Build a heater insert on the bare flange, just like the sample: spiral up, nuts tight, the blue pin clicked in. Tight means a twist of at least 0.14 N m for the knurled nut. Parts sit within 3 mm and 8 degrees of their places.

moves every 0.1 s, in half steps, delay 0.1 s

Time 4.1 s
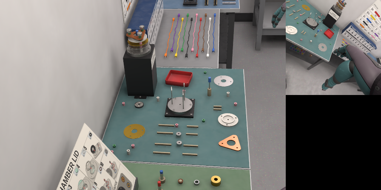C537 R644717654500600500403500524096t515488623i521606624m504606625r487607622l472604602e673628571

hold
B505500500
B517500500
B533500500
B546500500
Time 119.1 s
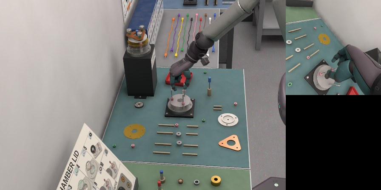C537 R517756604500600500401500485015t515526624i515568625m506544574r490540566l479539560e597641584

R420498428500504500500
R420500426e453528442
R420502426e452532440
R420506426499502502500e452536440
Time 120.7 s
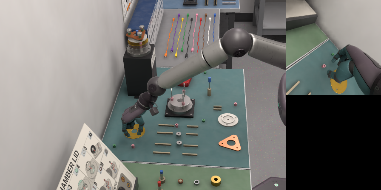C537 R466780559501600500401501488015t515526624i515568625m506544574r490540566l479539560e565679552

R500530500
R503518503e494518494
Re496512492
R503502499
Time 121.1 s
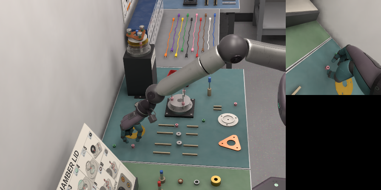C537 R466785559500600500401500489015t515526624i515568625m506544574r490540566l479539560e563682552

hold
hold
R504506501
R504514501
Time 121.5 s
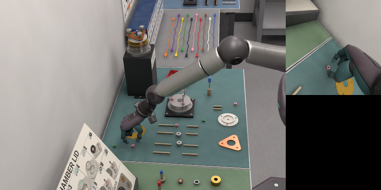C537 R466786558500600500401500489015t515526624i515568625m506544574r490540566l479539560e563682552

R503524503
R501528503
R502526501
R503518499
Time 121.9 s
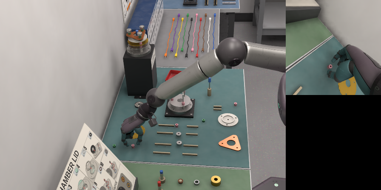C537 R466791559500600500401500489015t515526624i515568625m506544574r490540566l479539560e562685553

hold
hold
hold
Rt500504500i500496500
hold
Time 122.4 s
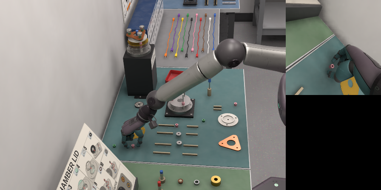C537 R466792558500600500401500489014t515526624i515568625m506544574r490540566l479539560e561685553

Ri500496500
Rt500503500i500496500
Rt500503500i500496500
Ri500495500
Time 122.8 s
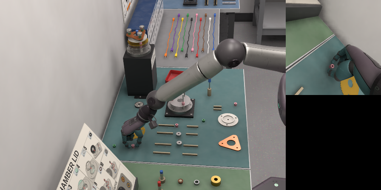C537 R466792558500600500401500489007t515531624i516563625m506544574r490540566l479539560e561685553

Rt499503500i500495500
Rt499503500i500495500
Rt500503500i501495500
Rt501500500i500498499
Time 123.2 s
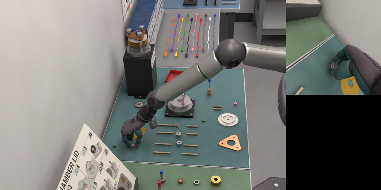C537 R466792558500600500401500489003t515533624i516558626m506544574r490540566l479539560e561685553

Rt501505498i501494497m500500499r500500499l500500499
Rt501511497i502489496m500500497r500500497l500500497
Rt501514495i502488495
Ri502488496m500500497r500500497l501500497
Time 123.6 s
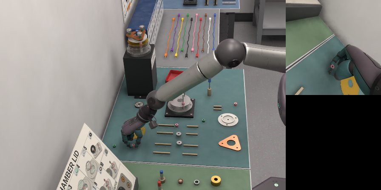C537 R466792558500600500401500489001t515534624i516556625m506544572r490540564l479539557e561685553

Rt501511497i501490497m500500497r500500497l501501497
Rt500503499i500497499m500500497
Rt501505499i501495498m500500497r500500497l500500498
Rt500499502i500501502m500500505r500500505l500499505
Ri500502502
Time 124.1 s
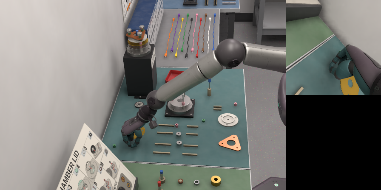C537 R466792558500600500401500489000t515539622i517551623m506544568r490540560l479539554e561685553

Rt500501501i500500501
Rt500504500i500498500
hold
R502496501t500498500i499504500
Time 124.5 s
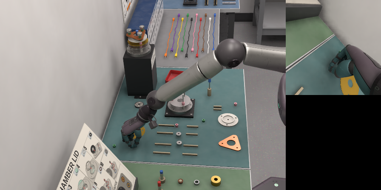C537 R466792558500600500401500489000t515539624i517552626m506544574r490540566l479539560e561685553

R504490501t500498500
R502482501t500494500i499507500
R502472501
R501466503500502500500t500494500i499507500
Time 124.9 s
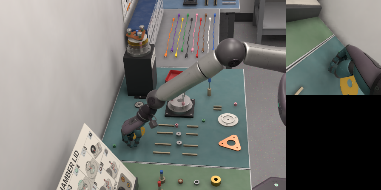C537 R466790558500600500401500489000t515536624i516557626m506544574r490540566l479539560e562684553

R500466511500506500500t500496500
R501474522500512500500t500495500i499506500
R499486538500520500500t500496500
R496494545500526500500t500495500i500505500
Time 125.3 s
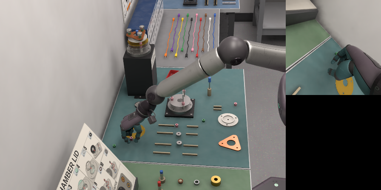C537 R465785561500600500400500494009t515530624i515564625m506544574r490540566l479539560e563682551

R495498549500528500500
R496500545500526500500t500497500i500503500
R498500533500520500500
R499500521500512500500
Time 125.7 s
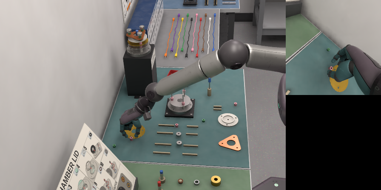C537 R464785569500600499401500510015t515526624i515568625m506544574r490540566l479539560e563685548

R501500509
hold
hold
hold
hold
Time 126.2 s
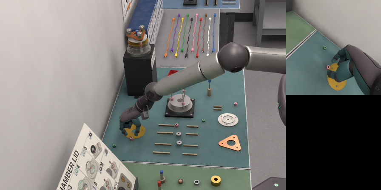C537 R464785570500600500401500514015t515525624i515568625m506544574r490540566l479539560e563686547

R503498503
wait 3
R501504503
R501514503
R501524503
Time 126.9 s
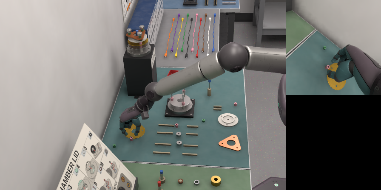C537 R464786571500600500401500514015t515525624i515568625m506544574r490540566l479539560e563687548

R502528501
R502526501
R502520501
R502510501
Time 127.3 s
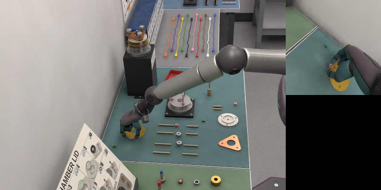C537 R464791571500600500401500514015t515525624i515568625m506544574r490540566l479539560e561689549

hold
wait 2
Rt500506500i500495500
hold
Rt500506500i500494500
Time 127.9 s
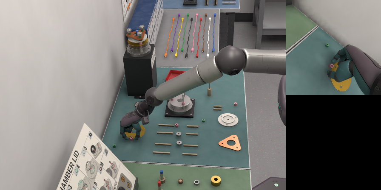C537 R464792571500600500401500514012t515528624i515566626m506544574r490540566l479539560e561690549

Rt500505500i500494500
Rt500504500i500494500
Rt500504500i501494500
Rt500505500i501493500
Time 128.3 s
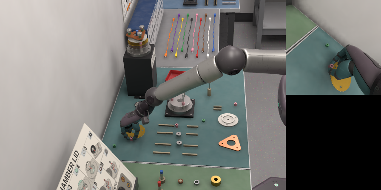C537 R464792571500600500401500514003t515534625i516559626m506544574r490540566l479539560e561690549

Rt501503499i501496499
Rt501507498i501492497m500500498r500500498l500501499
Rt501511496i502489495m500500497r500500497l500500497
Rm500500497l501500497
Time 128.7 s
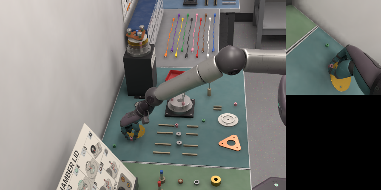C537 R464792571500600500401500514001t515534625i516557626m506544573r490540565l479539559e561690549

Rt501512496i502489496m500500497r500500497l501500497
Rt501511497m500500497r500500497l501501497
Rm500500497
Rm500500497r500500497l500500498
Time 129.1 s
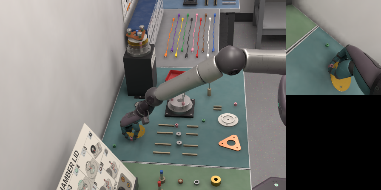C537 R464792571500600500401500514001t515535624i516557625m506544569r490540561l479540555e561690549

Rm500500497l500500498
R501496503m500500497r500501497l500500498
R501490503
R505478504m500500497r500501498l500501499
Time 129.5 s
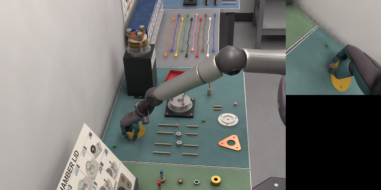C537 R464792571500600500401500514001t515535625i516557625m507544566r490540558l479540553e561690549

R509462505
R519448513499496502500e515458505
R531440526500492500500t502511497m500501499r500501499l500501499e520438522
R543434539500488500500e524422545
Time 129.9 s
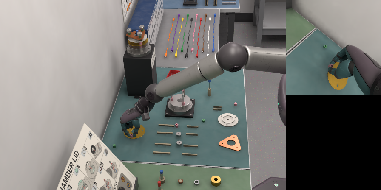C537 R465785572500600499401500513001t515535625i516557625m507544563r490541557l479541552e564682550

R555432548500484500500e531410562
R562432552500482500500r499502499e536410571
R564430553500480500500e542414571
R564430553500480500500e546422568
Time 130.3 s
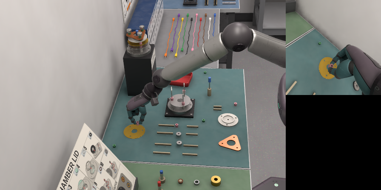C537 R475774580500600500400500503001t515535625i516557625m507545563r490543556l478542551e570666562

R564430553498480499500e548430560
R565432556498480499500
R564436557498482499500
R568446559500484500500
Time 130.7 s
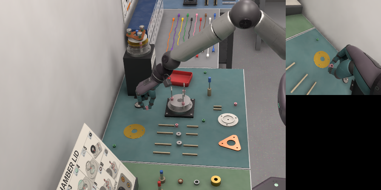C537 R485762590499600500400499491001t515535625i516557625m507545563r490543556l478542551e579654573

R572460560501488498500
R577476564
R579488569
R581496570
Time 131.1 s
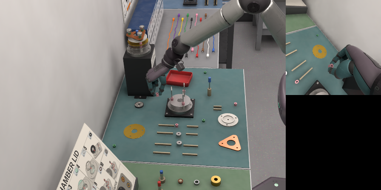C537 R498755600500600500401500484001t515535625i516557625m507545563r490543556l478542551e588647581

R583500571e537480539
R583502571e534484534
R583502571e533486533
R578504567e529488532
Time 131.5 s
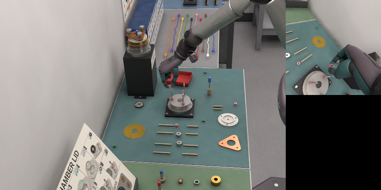C537 R512755613500600500401500484001t515535625i516557625m507545563r490543556l478542551e594643587

R570506560e521492529
R554510545
R538512531
R524510517
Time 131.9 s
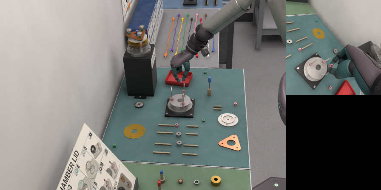C537 R523757623500600500401500484001t515535625i516557625m507545563r490543556l478542551e598642592

R514508509
R507504505
hold
hold
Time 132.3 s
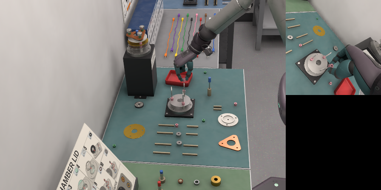C537 R526758625500600500401500484001t515535625i516557625m507545563r490543556l478542551e598642593

hold
hold
hold
R503500499
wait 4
R500502500
R500504500t502512496i502490497
R499508502
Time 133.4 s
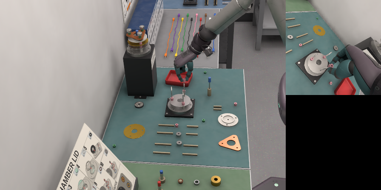C537 R525759625500600500401500484001t515535625i516557626m507545563r490543556l478542551e597642593

R501508503
R502508501
R503506499
R503504499
